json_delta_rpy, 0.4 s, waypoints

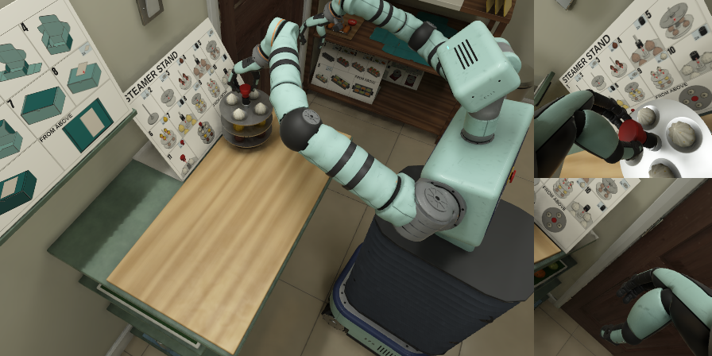R 643 -230 1026, 0 0 -100, 99 13 0, 43, tips 13 12 104, 20 67 105, 5 68 106. L 663 102 1057, 0 0 -100, -83 -55 0, 27, tips 14 -20 104, 20 -59 105, 5 -59 104. Base. Camera 125 767 1795, 33 -49 -81, -81 -58 1

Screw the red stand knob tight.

{"right": {"position": {"x": 0.5, "y": 0.0, "z": -0.2}, "rotation": {"roll": -0.1, "pitch": 0.0, "yaw": 0.0}, "thumb": {"thumb_x": 0.1, "thumb_y": -0.2, "thumb_z": 0.0}, "index": {"index_x": 0.0, "index_y": 0.2, "index_z": 0.0}, "middle": {"middle_x": -0.1, "middle_y": -0.7, "middle_z": -0.1}}, "left": {"position": {"x": 0.4, "y": 1.4, "z": -0.6}, "rotation": {"roll": -0.1, "pitch": 0.1, "yaw": -45.8}, "grip": 0.14, "thumb": {"thumb_x": 0.0, "thumb_y": -12.4, "thumb_z": -2.8}, "index": {"index_x": -0.6, "index_y": 5.0, "index_z": -0.9}, "middle": {"middle_x": 0.0, "middle_y": 2.8, "middle_z": -0.5}}, "base": {"forward": -0.1, "left": 0.0, "turn_left": 0.0}}
